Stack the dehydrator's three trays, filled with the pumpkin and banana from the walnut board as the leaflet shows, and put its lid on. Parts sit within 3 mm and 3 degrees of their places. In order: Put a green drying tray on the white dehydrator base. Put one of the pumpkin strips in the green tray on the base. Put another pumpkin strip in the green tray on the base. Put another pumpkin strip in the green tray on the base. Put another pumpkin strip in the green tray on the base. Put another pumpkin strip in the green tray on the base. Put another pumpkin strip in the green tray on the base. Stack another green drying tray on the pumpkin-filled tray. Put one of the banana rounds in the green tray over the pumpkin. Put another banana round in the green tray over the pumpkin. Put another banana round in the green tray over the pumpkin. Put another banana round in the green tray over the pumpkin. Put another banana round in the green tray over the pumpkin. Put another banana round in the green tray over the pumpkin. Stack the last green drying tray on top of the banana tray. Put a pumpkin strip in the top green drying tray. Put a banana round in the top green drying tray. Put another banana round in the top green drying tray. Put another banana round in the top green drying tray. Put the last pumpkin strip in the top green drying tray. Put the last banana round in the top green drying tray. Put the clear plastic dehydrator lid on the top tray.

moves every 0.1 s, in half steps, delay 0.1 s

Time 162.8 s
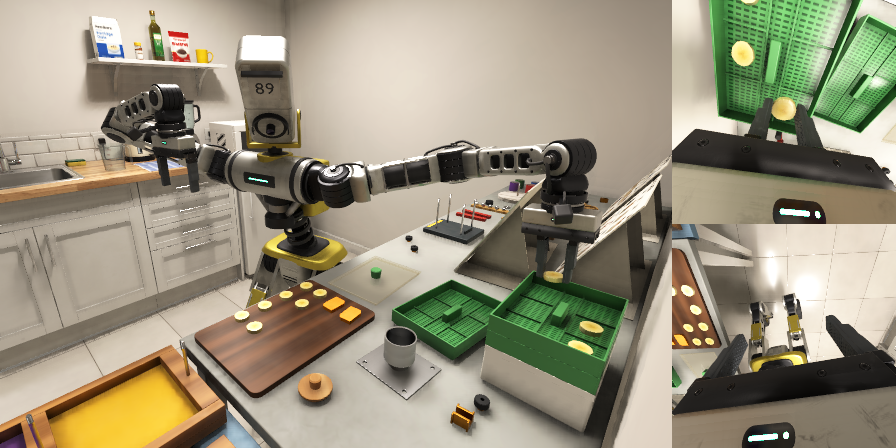C521 R404565472500600500417500555110e349531516 L608587393506600493429509569031e576548461

L560502473
L547504473
L534506475
L523510481
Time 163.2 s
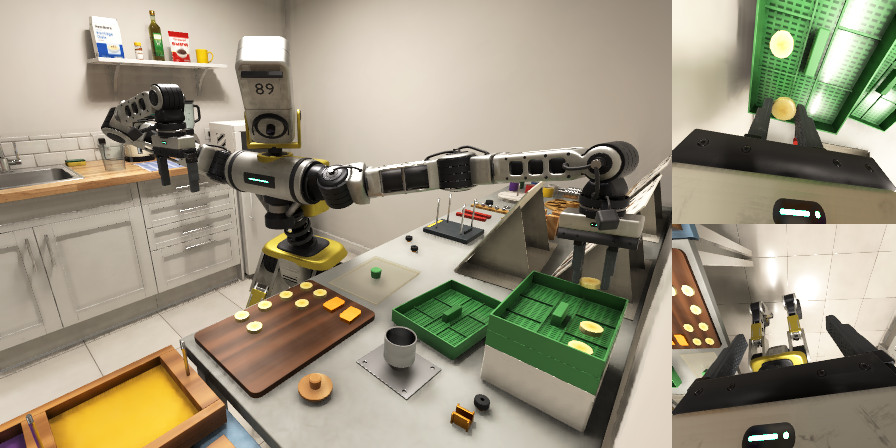C521 R404565472500600500417500555110e349530515 L620588387506600493429509569031e573549447

L515510487
L508508491
L504504495
hold
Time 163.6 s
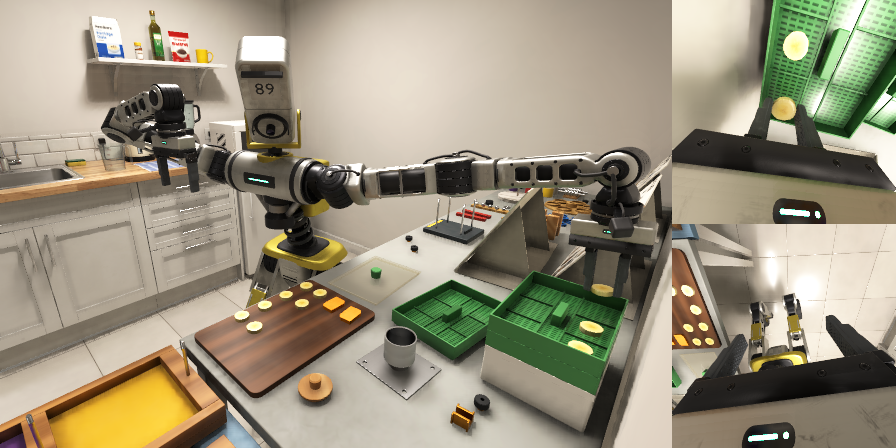C521 R404565472500600500417500555110e349530515 L622590386507600493429510570031e570550442

hold
L500504500499500498500
L500510500
L500514500
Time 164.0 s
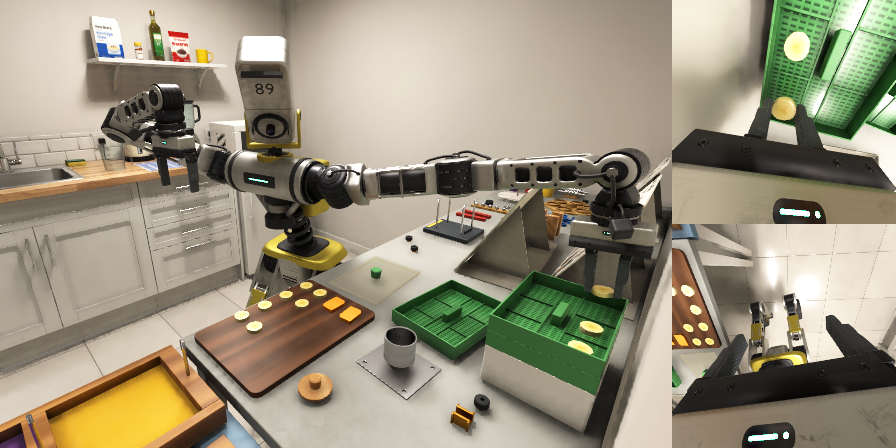C521 R404565472500600500417500555110e349530515 L622591386508599492429511570031e571551443

L502516499
L502518499
L502520499
L502520499
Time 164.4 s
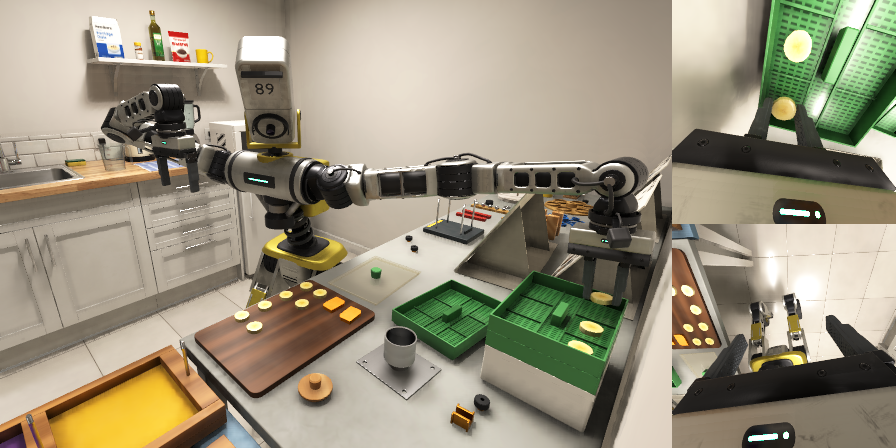C521 R404565472500600500417500555110e349530515 L622594386508599492429511569031e572552444

L500518497
L500516497
L502512499
L502510499
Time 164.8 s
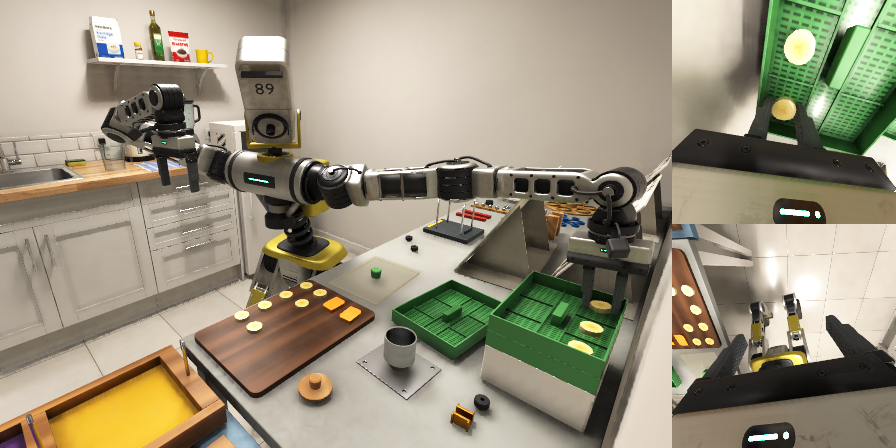C521 R404565472500600500417500555110e349530515 L622598385508599492429511569031e572554444

L500508500
hold
L500502500
hold
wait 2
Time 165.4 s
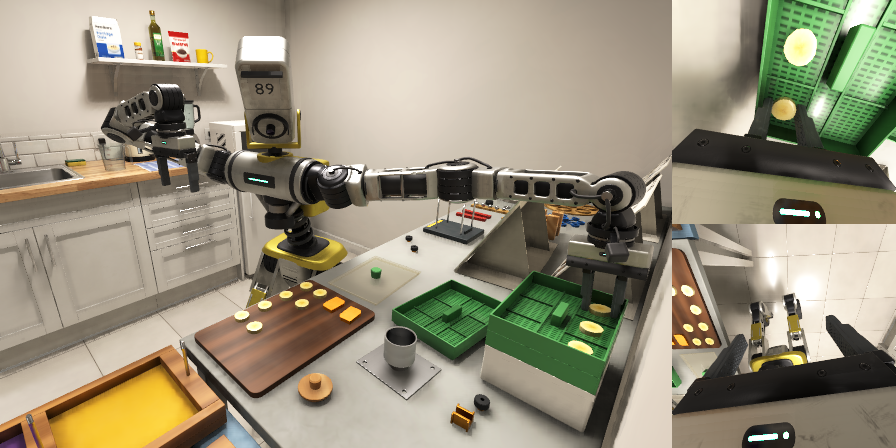C521 R404565472500600500417500555110e349530515 L622599385507599492429511569031e572554444

L500502500500500500514
L500502500500500500504
hold
hold
L500498500
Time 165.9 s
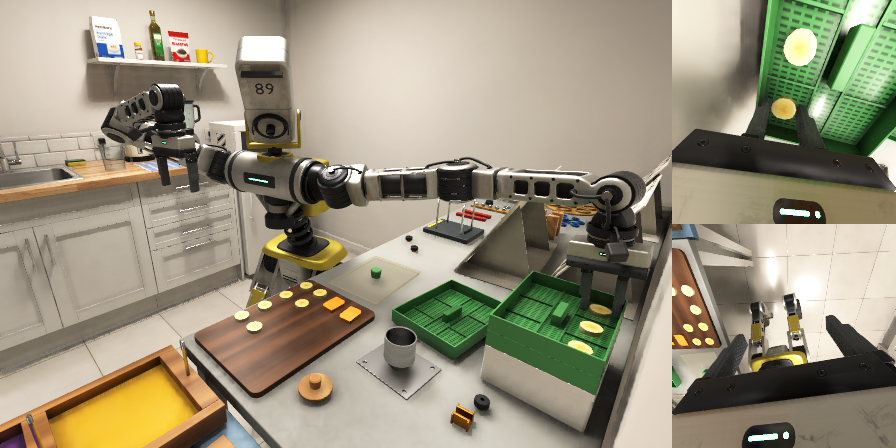C521 R404565472500600500417500555110e349530515 L622599385508599492429511569035e572554444

L500494500
L500486500
L498476501
L498464504
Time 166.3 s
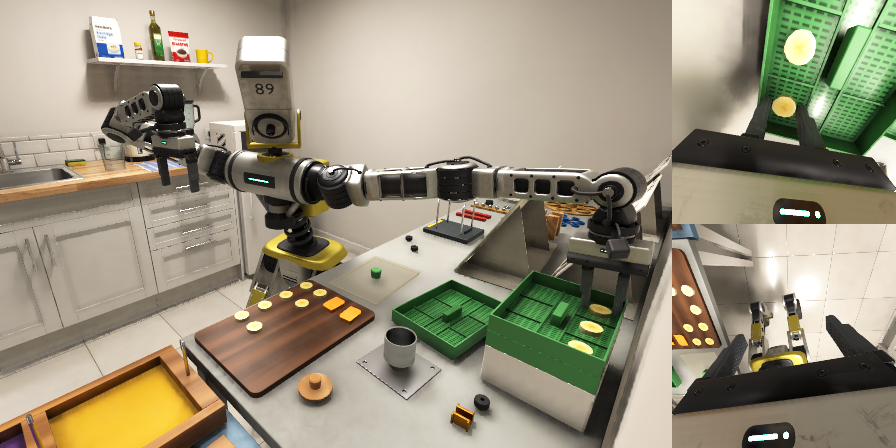C521 R404565472500600500417500555110e349530515 L622596385507599492429511570035e572553444

L496454505
L480456507500500500504
L454470509e520494547
L431484511501500502500
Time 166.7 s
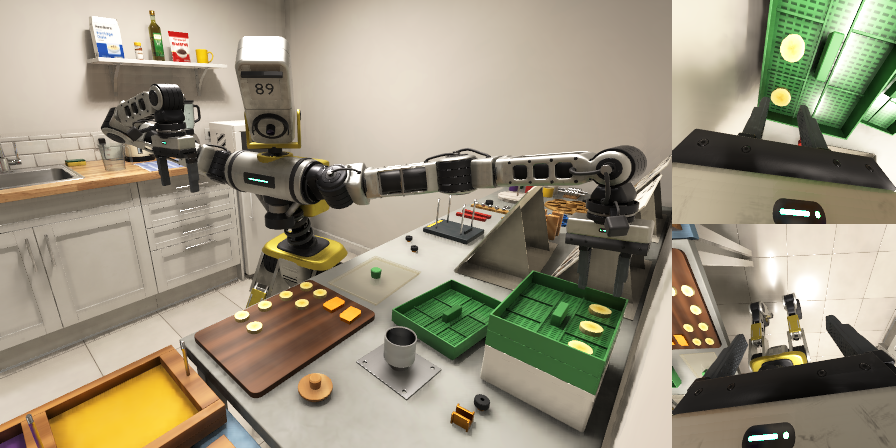C521 R404565472500600500417500555110e349530515 L615587387508599492429511570039e573550449

L412494515
L400500519502500503500
L397504519502500503500
L397504516502500503505e507502537
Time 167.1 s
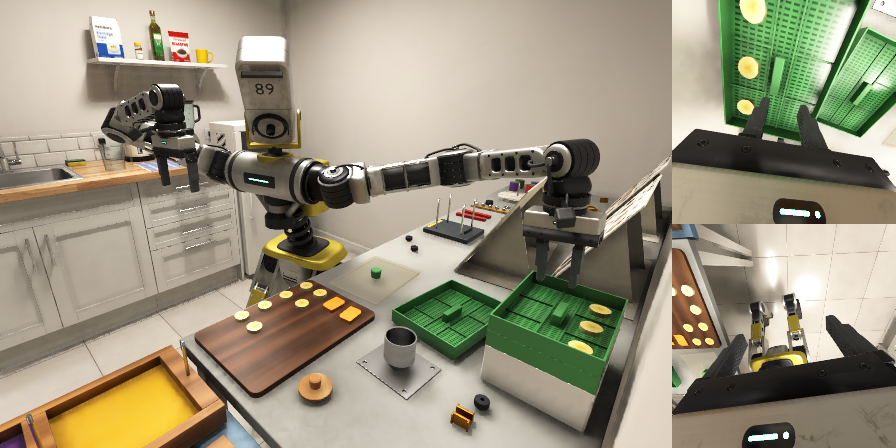C521 R404565472500600500417500555110e349530515 L597587390507600494429510570039e577549462

L397504516502500503500
L399506518502500503497
L399506518502500503500
L397504516
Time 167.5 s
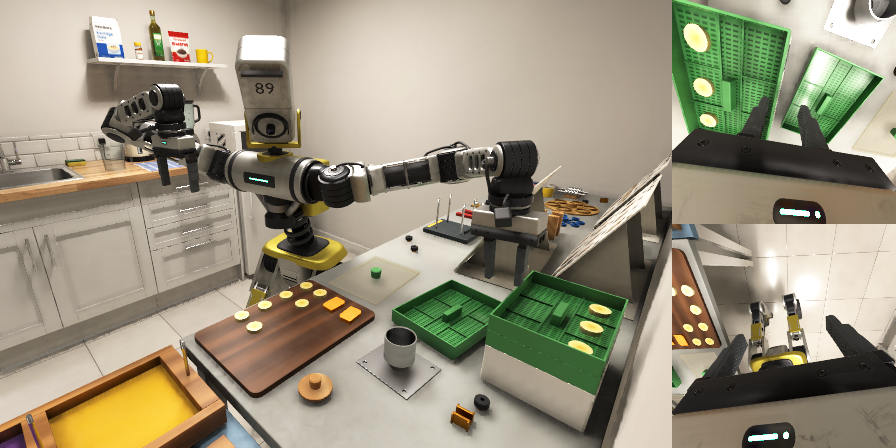C521 R404565472500600500417500555110e349530515 L575588394506600495429508570041e577548467

L398504513502500503500e501506492
L398506513
L397508511502500503500
L398510510504500505500
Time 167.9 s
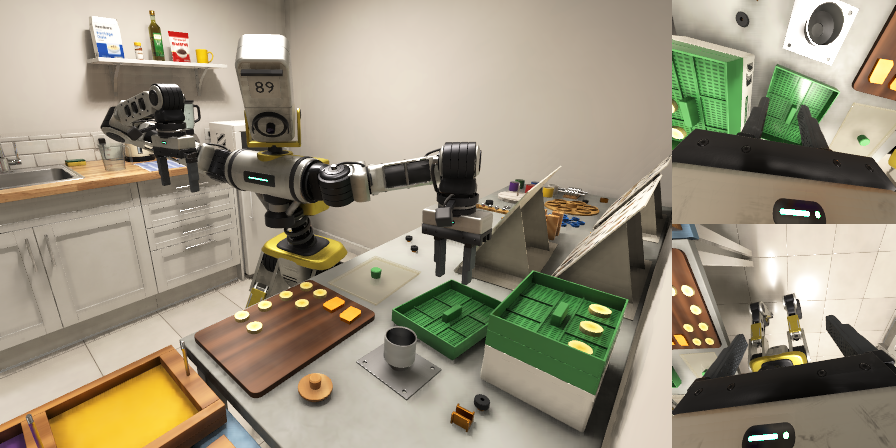C521 R404565472500600500417500555110e349530515 L553589397505600496429506570041e577549464

L398510510
L399512512502500503500
L399514512502500503500e487520442
L400516509502500503500
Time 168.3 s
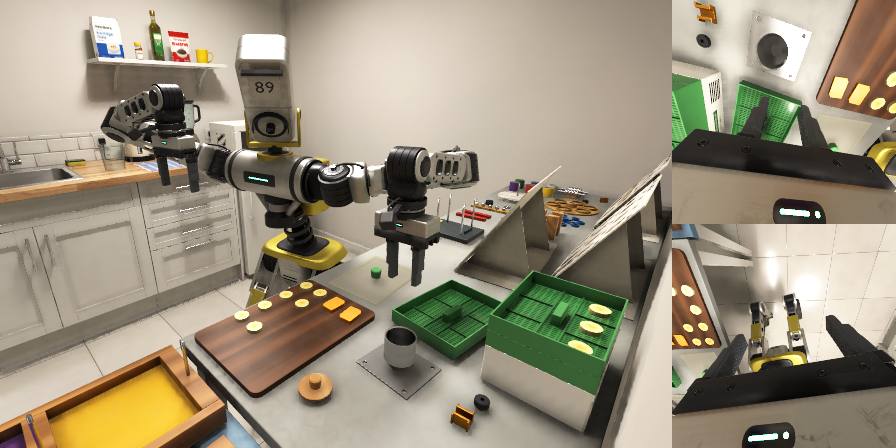C521 R404565473500600500417500555110e349530515 L531592399503600497429504570041e575551454

L399518508502500503500
L399518508
L400522509502500503500
L400522509
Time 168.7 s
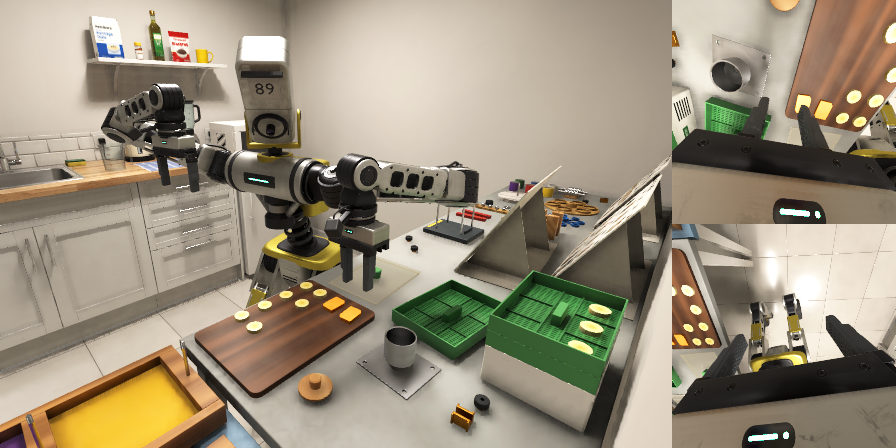C521 R404565472500600500417500555110e349530515 L509596401501600499429502570041e569559436

L401522511e440548415
L403524510501498502500
L404526508e424544427
L404528508501500502500
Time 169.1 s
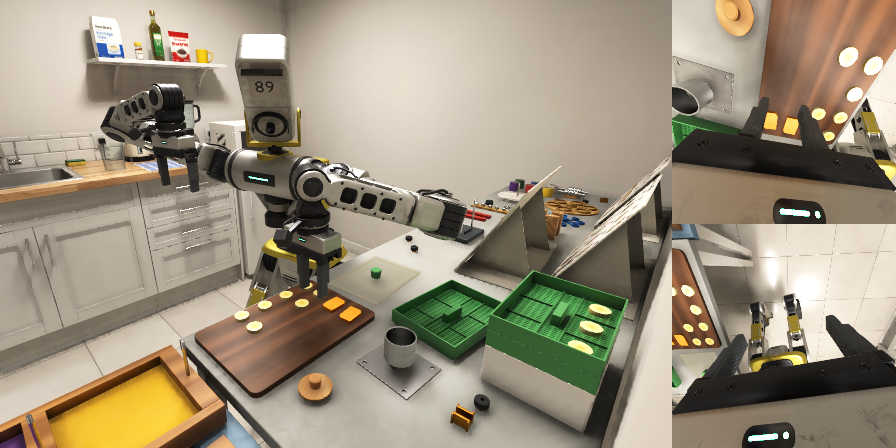C521 R404565472500600500417500555110e349530515 L487601403501600500428500569041e554569418

L406530510e420528445
L411534511e428510456
L420536509
L434538509
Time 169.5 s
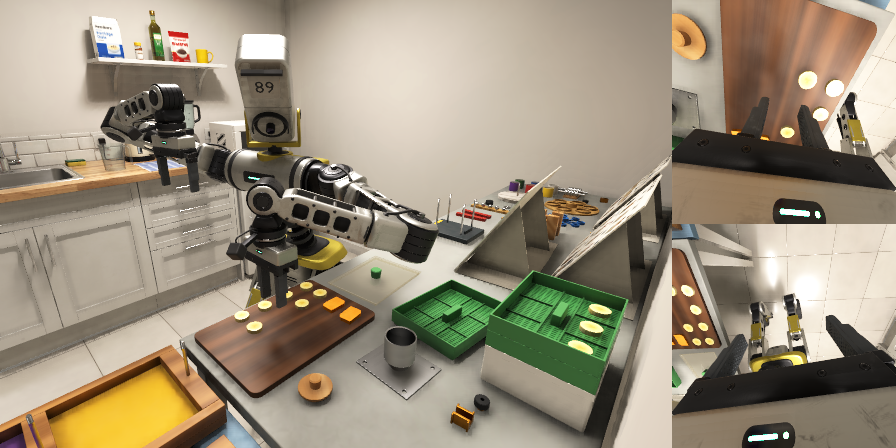C521 R404565472500600500417500555110e349530515 L468608405500600500428500570041e537574408

L453544507e462518486
L471542504
L487538502
L498536501
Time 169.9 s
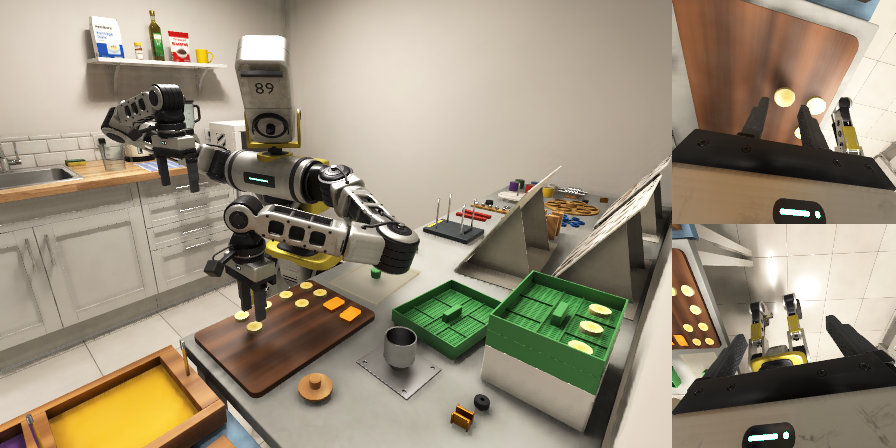C521 R404565472500600500417500555110e349530515 L461617407500600500428500570041e531578406

L500530500
L500524500
L500518500
L502514499
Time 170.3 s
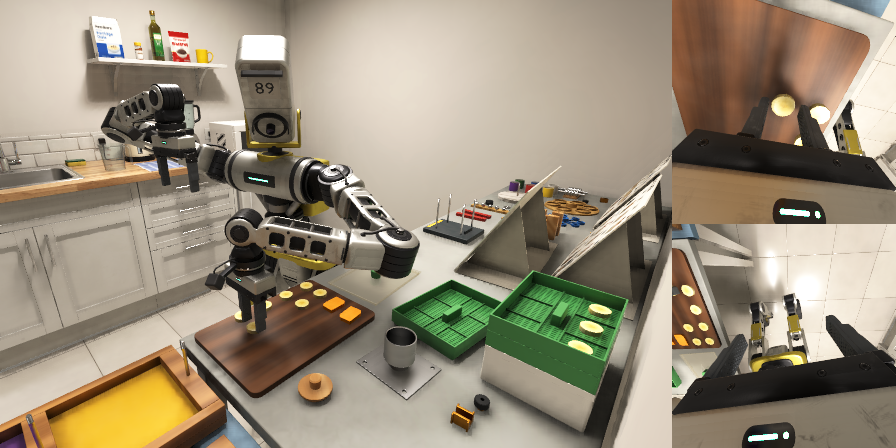C521 R404565472500600500417500555110e349530515 L461623407500600500428500570041e532580407

L500510500
L500506500
hold
hold
